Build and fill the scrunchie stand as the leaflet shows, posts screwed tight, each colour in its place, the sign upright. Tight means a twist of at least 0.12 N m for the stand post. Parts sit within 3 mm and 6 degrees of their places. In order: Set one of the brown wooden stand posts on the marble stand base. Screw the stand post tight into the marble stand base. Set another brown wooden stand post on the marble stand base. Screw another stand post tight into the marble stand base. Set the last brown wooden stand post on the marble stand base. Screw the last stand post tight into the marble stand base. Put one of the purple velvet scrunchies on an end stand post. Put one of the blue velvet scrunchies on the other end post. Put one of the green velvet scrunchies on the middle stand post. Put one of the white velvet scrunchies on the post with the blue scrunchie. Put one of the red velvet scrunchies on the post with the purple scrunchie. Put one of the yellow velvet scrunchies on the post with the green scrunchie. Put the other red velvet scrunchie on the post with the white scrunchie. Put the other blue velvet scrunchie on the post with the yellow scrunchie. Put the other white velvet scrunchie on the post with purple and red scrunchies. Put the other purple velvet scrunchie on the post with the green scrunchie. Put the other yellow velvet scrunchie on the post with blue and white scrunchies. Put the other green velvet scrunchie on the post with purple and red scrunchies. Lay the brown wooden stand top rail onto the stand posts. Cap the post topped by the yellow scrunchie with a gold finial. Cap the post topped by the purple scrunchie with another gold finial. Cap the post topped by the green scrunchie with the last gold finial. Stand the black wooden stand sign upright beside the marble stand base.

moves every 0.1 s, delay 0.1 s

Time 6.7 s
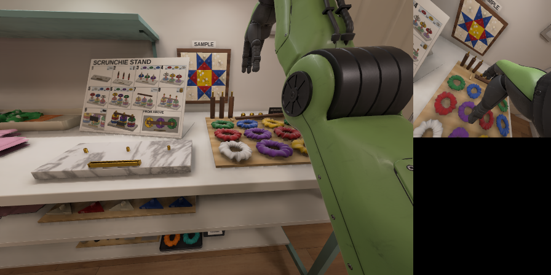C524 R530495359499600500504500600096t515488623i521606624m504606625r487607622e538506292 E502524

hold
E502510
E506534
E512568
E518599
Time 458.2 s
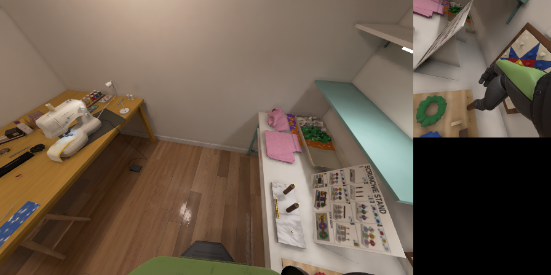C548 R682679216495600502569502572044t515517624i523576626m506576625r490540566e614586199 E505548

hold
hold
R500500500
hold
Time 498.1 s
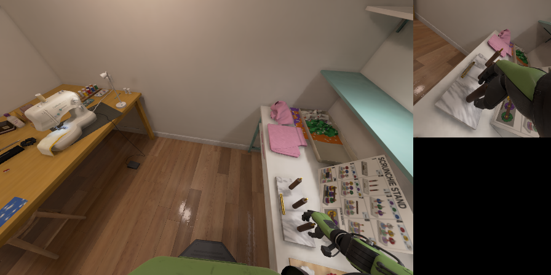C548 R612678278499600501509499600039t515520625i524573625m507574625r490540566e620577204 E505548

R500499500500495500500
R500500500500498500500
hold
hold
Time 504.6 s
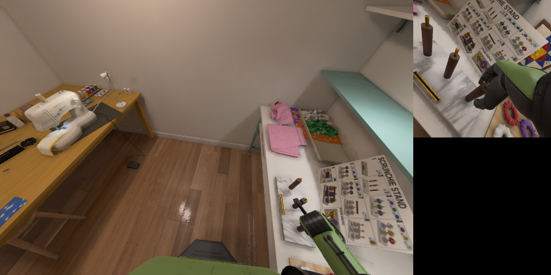C548 R612678278499600500598501517039t515519624i524574625m506574625r490540566e598611201 E505548

R500500500500480499500
R500500500500480499500
R500501500501480500500
R500501500501481500500
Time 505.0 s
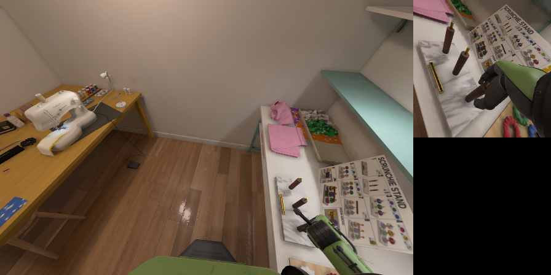C548 R612678278500600501589500546039t515519624i524574625m506574625r490540566e603603197 E505548

R500500500500481500500
R499500500500480500500
R499500500500480500500
R500500500500480500500
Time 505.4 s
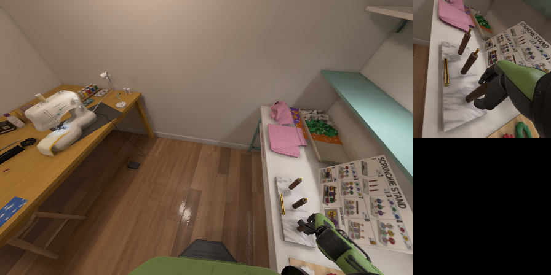C548 R612678278500600501572500569039t515519624i524574625m506574625r490540566e609594197 E505548

R500500500500480500500
R499500500500480501500
R500500500500480501500
R500500500499480500500
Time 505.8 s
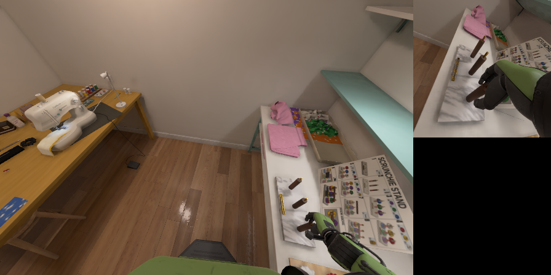C548 R612679278499600500548500588039t515519624i524574625m506574625r490540566e615585199 E505548

R500500500499481500500
R500500501500481500500
R500500500500480500500
R500499500501481500500
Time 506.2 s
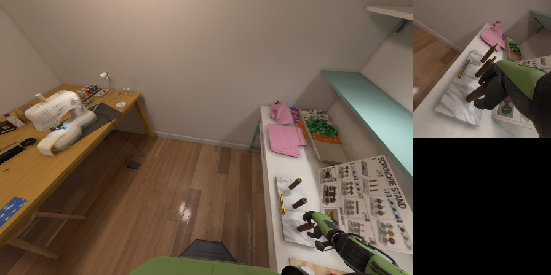C548 R612679278500600500521500598039t515519624i524574625m506574625r490540566e619578203 E505548

R500500500501485500500
R500500500501489500500
hold
hold
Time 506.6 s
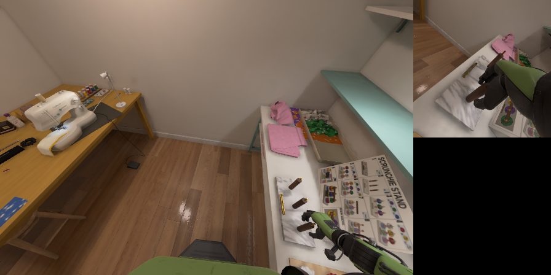C548 R612678278500600501504499600039t515519624i524574625m506574625r490540566e620576205 E505548

hold
Rt500508500i500492500m500492500
Rt500504500i500498500m500498500
R500500500499503500500t501518496i499492498m500492497r500500498
R500500500499507500500t500504500i500495500m500495500r500501500
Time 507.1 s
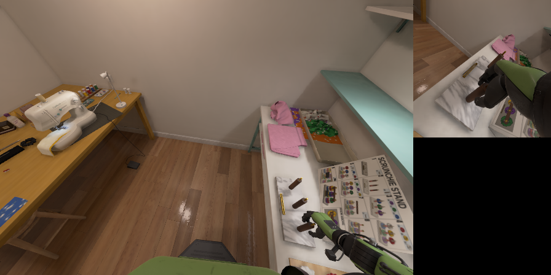C548 R612678278500600501506499600028t515526624i523569625m506569625r490540566e620576205 E505548

R499500500499512501500i500497501m500496501r500500501
R499500501499516501500t500493501i501499501m500498501r500500501
R500500501499519500500t500505499i500498499m500498499
R499500501500519499500t502525492i499488496m499488495r500500497
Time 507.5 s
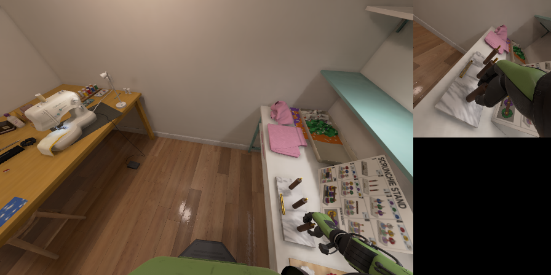C548 R612678278499600500528500596023t515527624i524565625m506564625r490540566e619579203 E505548

R499500500500518499500t504539483i497482493m499482492
R499500500500518500500t505538482i497481493m499482492r500500497
R500499501500519500500t505534484i497483494m500483492r500500497
R500499500500519500500t505530486i498484494m500485493r500500497
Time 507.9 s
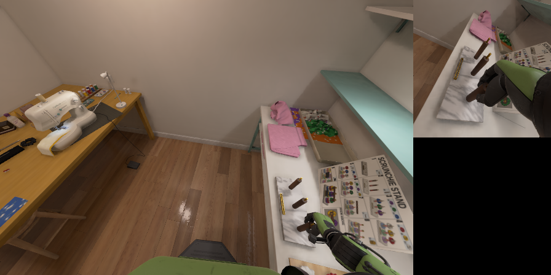C548 R612679278499600500553500585015t514532623i523563624m505562624r490540563e614586199 E505548

R500499500500519500500t504527489i498487496m500487494r500500497
R500499500500518500500t504522492i498490497m500490496r500500497
R500499500500518500500t503517494i498492498m500492497
R500499500500519500500t502514496i499493498m500494498r500501497
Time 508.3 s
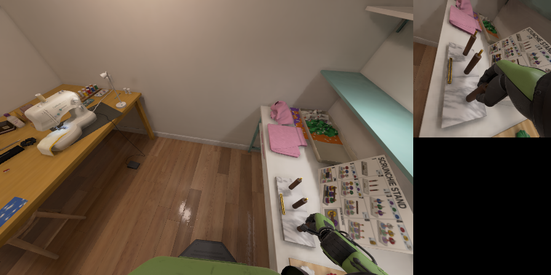C548 R612678278500600501574500567016t515532624i523564625m506562625r490540559e609594197 E505548

R500500500500519500500t501511497i499495499m500495498
R500500500500518500500t501509497
R501500499500518500500t501509498m500496499r500501499
R501500499499519500500m500496498
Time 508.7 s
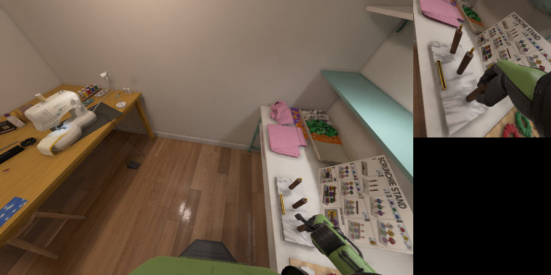C548 R612678278499600501589500545017t515531624i524564625m506562625r490542557e603603197 E505548

R501500499499519500500t501511497i499494498m500495498r500501499
R500500499500519500500r500501499
R500500500500518500500m500496498
R501500500500518500500
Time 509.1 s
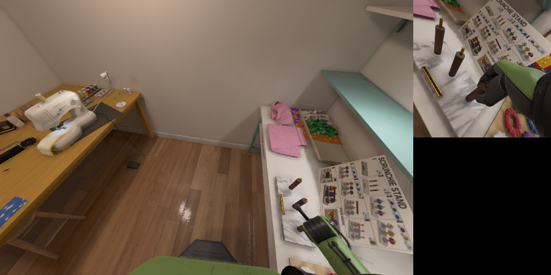C548 R612678278499600501598501518017t515531624i524563625m506562624r490543556e598610201 E505548

R500500500500519500500
R500499500499519500500t502513496
R500499500499519500500t502514495i499494498m500496498
R501499500500518500500t502516495i499492498m500494498
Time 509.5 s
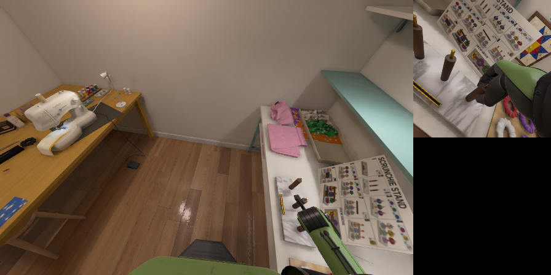C548 R612678278499600501600501490017t515531624i524563625m506562624r490543556e593617206 E505548

R501499500500518499500
R500499500500519499500t503518494i499492498m500494498
R500500500500519499500
R500500500499518499500t503516495i499493498m500495498
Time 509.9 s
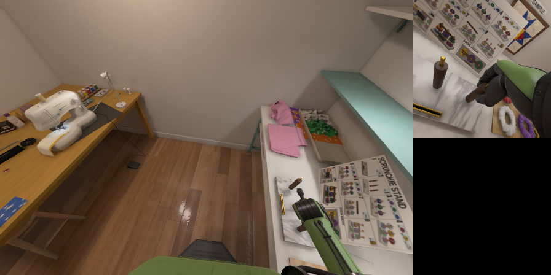C548 R613678278500600501593500464016t514531624i524563625m506561624r490543556e590621212 E505548

R500499499499514499500t503515496
R500500499500510499500t503514496i498494498m499496499
R500500499500505499500
Rt503513496i499495498
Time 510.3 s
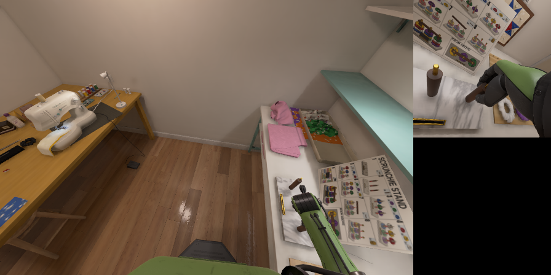C548 R613678278501600500586499450017t515530624i523563625m506561625r490543556e588623216 E505548

Rm500497499
Rt502512497
Rt501509498i499496499m500498499
R501500500t500503500i499499500m500499500
Rt500499500i500501500m500501500
Rt500498500i500502500m500502500
Rt500497500i500504500m500504500
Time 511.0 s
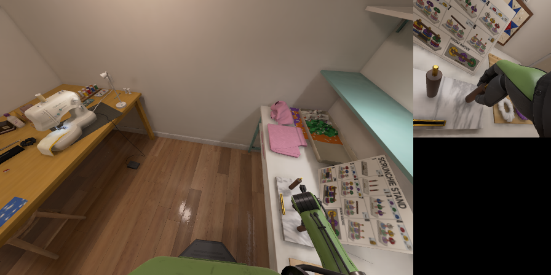C548 R613678278501600500586499450020t515528624i524564625m506562625r490543556e588623216 E505548

Rt500496500i500505500m500505500
Rt500491499i500508500m500510500r500498504
Rt500493500r500499505
Rm500507500r500500507
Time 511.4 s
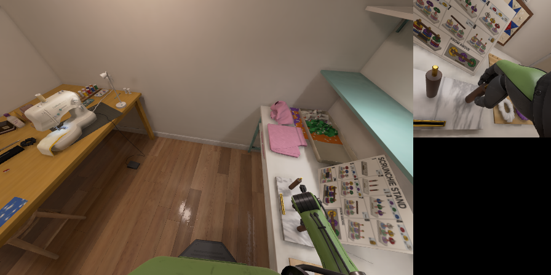C548 R613678278501600500586499450036t515521624i524572625m506571625r490541559e588623216 E505548

Rr500499506
Rr500499505
R500499500500497500500
R500499500500492501500m501500501r500499502
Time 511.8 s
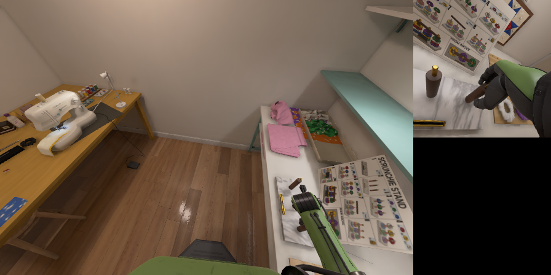C548 R613678278501600500587499451039t515519624i524573625m506574625r490541565e589623216 E505548

R500500500500486501500
R500500500501482501500
R500500500501481501500
R500500500500480501500
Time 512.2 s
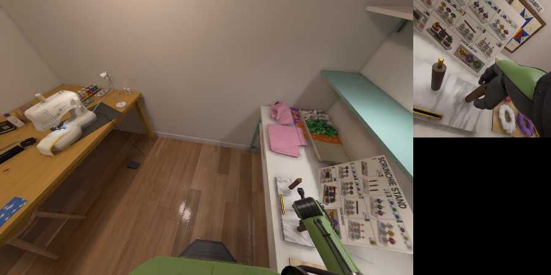C548 R613678278500600501596501473039t515519624i524573625m507574626r490540566e591620210 E505548

R499500500500480500500
R499500500500480500500
R499500500501480500500
R500500500501480500500
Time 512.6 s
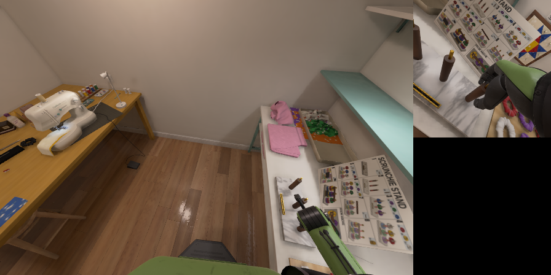C548 R613678278499600501600501503039t515519624i524573625m507574626r490540566e595614203 E505548

R500500500500480500500
R499500501500480499500
R499500500500480499500
R499501500501480500500
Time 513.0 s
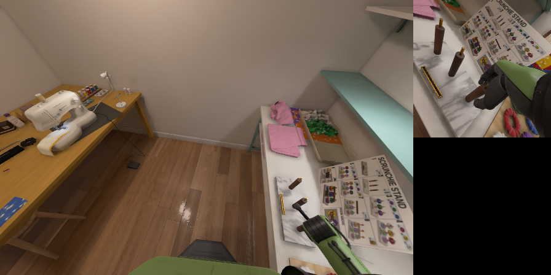C548 R612678278500600500595500532039t515519624i524573625m507574626r490540566e600607199 E505548

R500500500501481500500
R500500500500481500500
R500500500500480500500
R500500500500480500500
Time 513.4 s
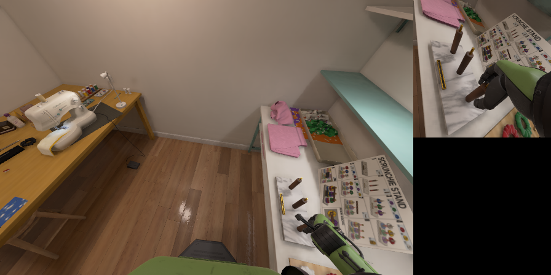C548 R612678278500600501581500558039t515519624i524573625m507574626r490540566e606598197 E505548

R500500500500480500500
R500500500500480500500
R500500500500480500500
R500500501500480501500
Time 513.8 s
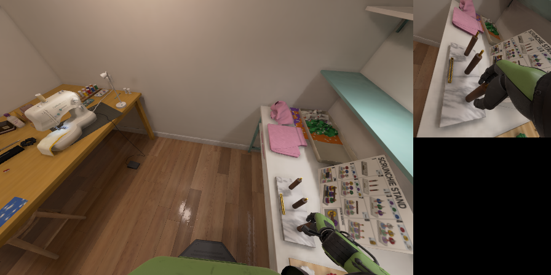C548 R612678278500600500561500580039t515519624i524573625m507574626r490540566e613589198 E505548

R500500500500481501500
R499500500499480500500
R499500500499480500500
R500500500500480500500
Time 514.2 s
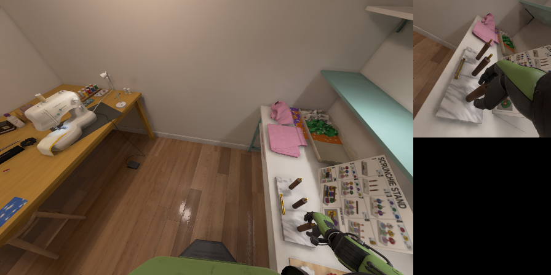C548 R612678278499600500535500594039t515519624i524573625m507574626r490540566e617581201 E505548

R500500500500480500500
R500500500501481500500
R500500500501485500500
R500500500501490500500
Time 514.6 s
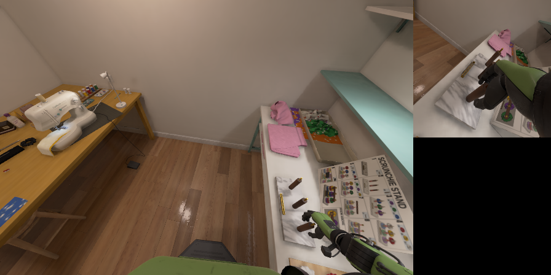C548 R612679277500600501509499600039t515519624i524573625m507574626r490540566e620577204 E505548

R500499500500495500500
hold
hold
hold
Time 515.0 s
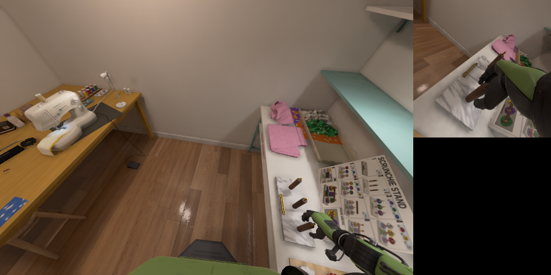C548 R612678277500600501504499600039t515519624i524573625m507574626r490540566e621576205 E505548

hold
Rt500505500i500497501m500495500
Rt500512500i500489501m500489500
Rt501512498i499495499m499494498r500500499
Rt500502500i500496500m500497500r500501500
Rt500501499i500496499m500498499
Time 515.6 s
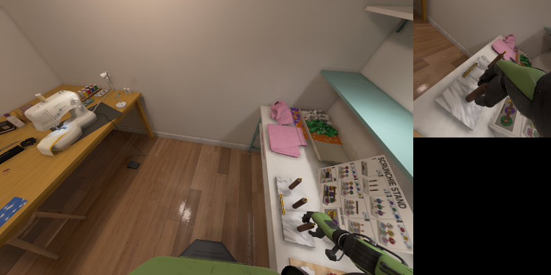C548 R612678277500600501504499600021t515530624i523566625m506566625r490540566e621576205 E505548

Rt501515496i499488498m500491498r500500499
Rt503532487i498481494m499483493r500500497
Rt505538481i497478491m499481490
Rt504533485i497482493m499485493r500500497
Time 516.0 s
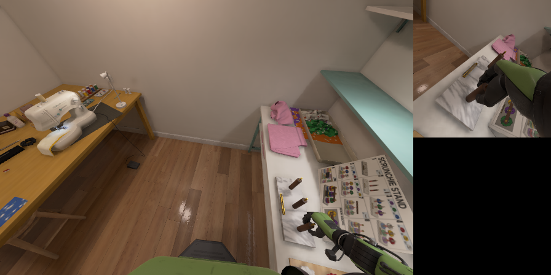C548 R612678277500600501504499600016t515532623i524562625m506562624r490540564e621576205 E505548

R499500500500503500500t503526490i496485495m499487495r500500497
R499500500499507501500t502517494i496490497m499491497
R500500501499512501500t502514496i498491498m499493498r500500497
R500501501499516500500t502509497i499493498m500495498r500501497
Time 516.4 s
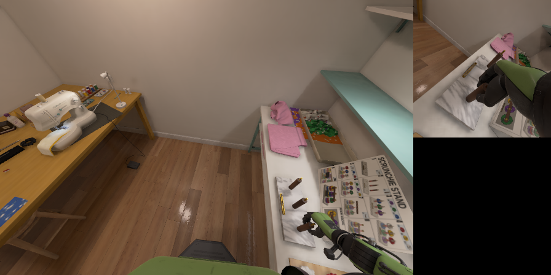C548 R612678278499600500511500599016t514532623i524563625m506563625r490541561e620577204 E505548

R500500500499519500500t502507498i499495498m500496498
R500500499499519500500t502507498m500497499r500501497
R500500500500519500500t503508498r500501498
R500500500500519499500t502508498
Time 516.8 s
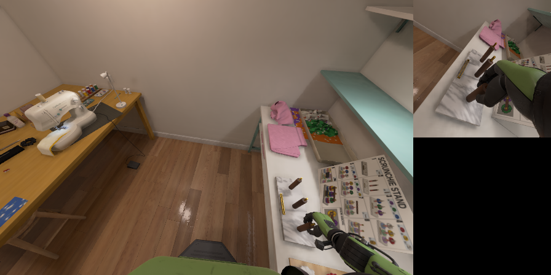C548 R612678278499600500537501593017t515530623i524563625m506563625r490542557e617582201 E505548

R500500499500519499500t502511498i499494499m500496499r500501499
R500500500500519500500t502511497i499493498m500495498
R500500500501518500500
R500500500500518500500t501510497
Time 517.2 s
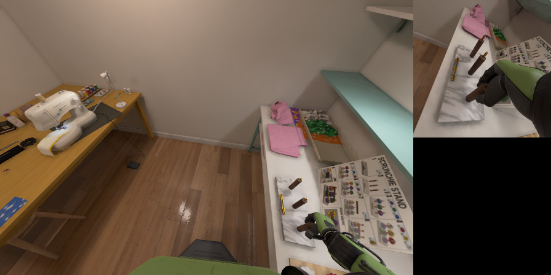C548 R612678278499600501562500579017t515531624i524563625m506563625r490543556e612590198 E505548

R500500500500519500500t501509498m500496499
R500500500500519500500t501508498i498494499
R500500499500518500500
R500500499499518500500t502508498
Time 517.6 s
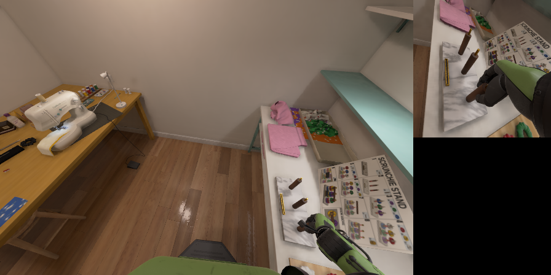C548 R612678278500600501581500559017t515531624i524563626m506563625r490543556e606598197 E505548

R500500499499519500500i499493498
R501500499500519500500
R501500499500519500500
R500500500499519500500
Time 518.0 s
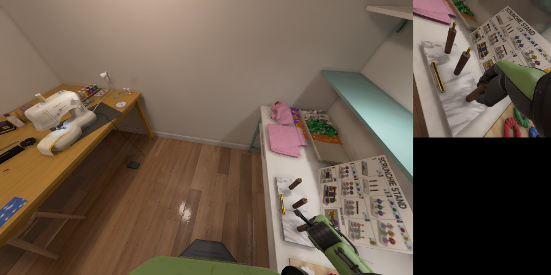C548 R612678278499600501594500535017t516530624i524563626m506562625r490543556e600607199 E505548

R500500500499519500500t500508498i498495498m500498499
R500500499500518500500t500507498
R500500499500518500500t500505499i499496499
R500500499500519500500m500499500r500500501
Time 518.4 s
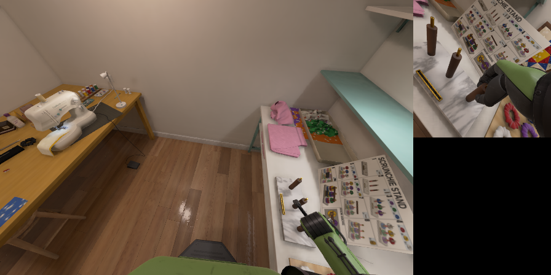C548 R612678278499600501600501508017t516530624i524563625m506563625r490543556e595614203 E505548

R500500499500519500500t500508498i499494498m500498499
R500500499500518500500m500497499
R500500499499518499500t501509498r500500499
R500500499499519499500t501510497
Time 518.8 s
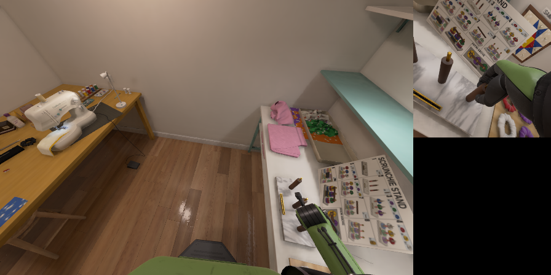C548 R612678278499600501598501481017t515530624i524563625m506562625r490543557e592619209 E505548

R500500499499519499500t501511497i498493498m500497499
R500500499500518499500
R500500499500514498500t501511497m500496499
R501500499500510499500i499493498
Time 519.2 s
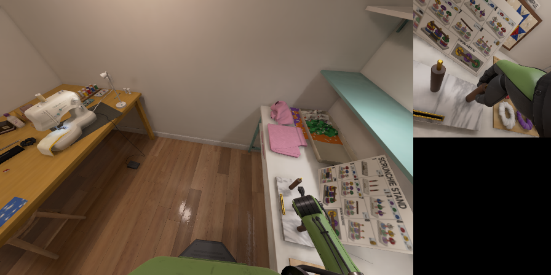C548 R613678278501600501589500455017t515530624i524563625m506562625r490543556e589623215 E505548

R501500499499505499500
Rm500497499
hold
Rt501510497i499494498m500498499
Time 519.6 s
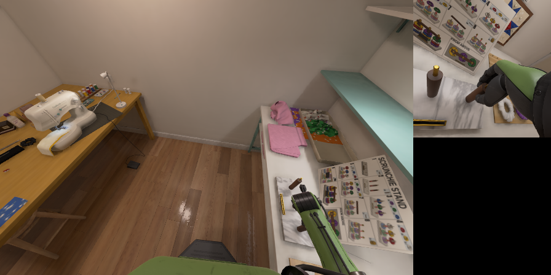C548 R613678278501600500586499449018t515529624i524563625m506562625r490543556e588623216 E505548

Rt500507498i499496499
Rt500503500i500499500m500499500
Rt500499500i500501500m500501500
Rt500498500i500502500m500502500
R500500499t500497500i500504500m500504500
Rt500497500i500505500m500505500
Rt500491500i500509500m500510500r500498504
Rt500493500r500497506
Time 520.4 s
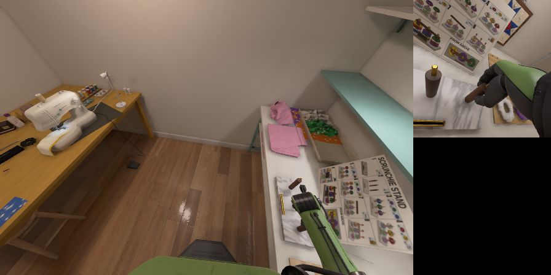C548 R613678278501600500586499450026t515526624i524567625m506566625r490543556e588623216 E505548

Rt500495500r500498508
Rt500499500
Rr500500504
R500500500500497500500
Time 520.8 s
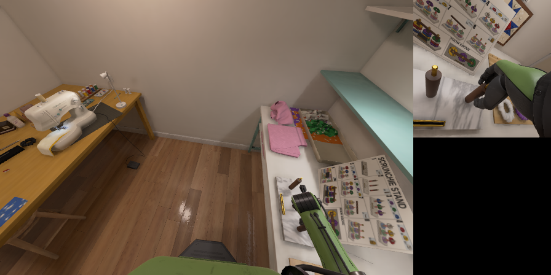C548 R613678278501600500586499450039t515520624i524573625m506574625r490540564e588623216 E505548

R500500500500492501500r500500502
R500500500501486501500
R500500500501482501500
R500500500500481501500
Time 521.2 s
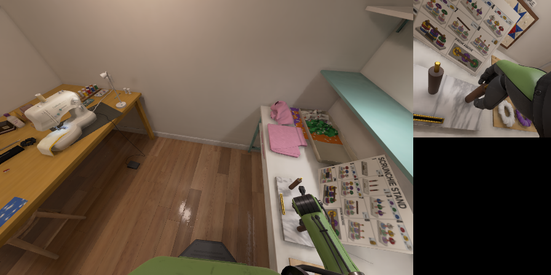C548 R613678278500600501593500463039t515520624i524573625m506574625r490540566e590621211 E505548

R500500500500480501500
R499500500501480500500
R499499500501480500500
R499500501500480500500
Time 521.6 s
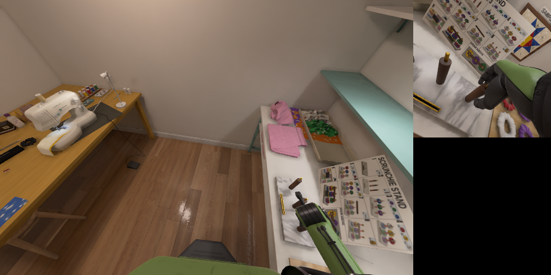C548 R613678278499600501600501491039t515520624i524573625m506574625r490540566e594615205 E505548

R500500501500480500500
R500500500500480499500
R499500500500480499500
R499500500501480500500
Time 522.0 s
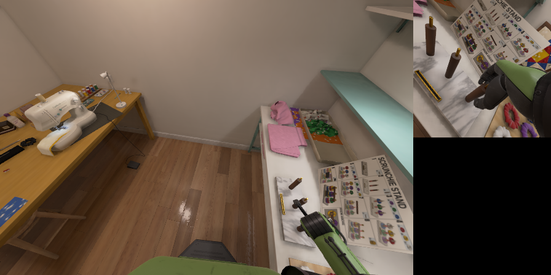C548 R613678278499600500598501521039t515520624i524573625m506574625r490540566e599609200 E505548

R499500500501480500500
R500500500500481499500
R500500500500481499500
R500500500501480500500
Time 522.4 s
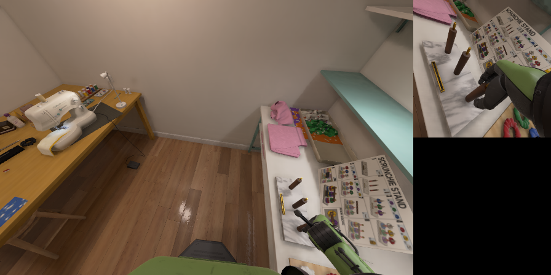C548 R612678278500600500588500548039t515520624i524573625m506574625r490540566e605601197 E505548

R500500500501480500500
R500500500500480500500
R500500500500480500500
R500500500500480500500
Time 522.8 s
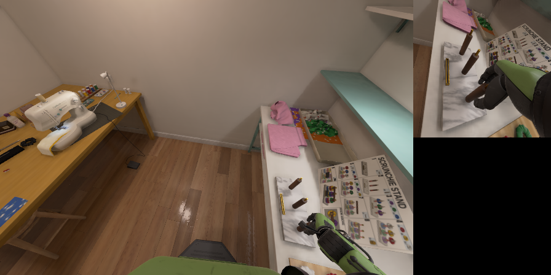C548 R612678278500600501569499572039t515520624i524573625m506574625r490540566e611591197 E505548

R500500500500480501500
R500500500499480501500
R500500500499480500500
R500501500500481500500
